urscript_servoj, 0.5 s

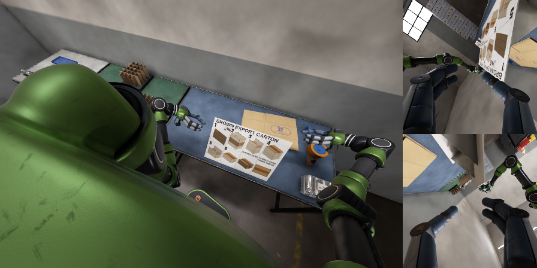R joints 15 46 45 61 -89 -162, 678 -174 288, -37 91 -22, -84 -22 50, 44, tips 0 -31 145, 12 30 147, -12 30 147. L joints 50 -2 118 64 -104 -142, 398 287 287, 13 -97 -22, 84 22 -50, 43, tips 0 31 145, 12 -30 146, -12 -30 146. Torso joints 691. Base. Head 38 60. Camera 87 41 880, 39 31 -87, 61 -79 0
servoj([0.2700, 0.8093, 0.7865, 1.0652, -1.5556, -2.8263]) # right
rq_move(166) # right
set_thumb([0.000, -0.031, 0.145]) # right
set_index([0.012, 0.030, 0.147]) # right
set_middle([-0.012, 0.030, 0.147]) # right
servoj([0.8654, -0.0325, 2.0512, 1.1218, -1.8222, -2.4849]) # left
rq_move(168) # left
set_thumb([0.000, 0.031, 0.145]) # left
set_index([0.012, -0.030, 0.146]) # left
set_middle([-0.012, -0.030, 0.146]) # left
set_torso([0.691])
set_base([0.000, 0.000, 0.0000])
set_head([0.6597, 1.0475])

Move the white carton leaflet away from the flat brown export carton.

set_thumb([0.000, -0.032, 0.145]) # right
servoj([0.8666, -0.0327, 2.0515, 1.1220, -1.8230, -2.4852]) # left
rq_move(167) # left
set_index([0.012, -0.029, 0.146]) # left
set_middle([-0.012, -0.029, 0.146]) # left
set_torso([0.639])
set_base([0.000, 0.000, 0.0002])
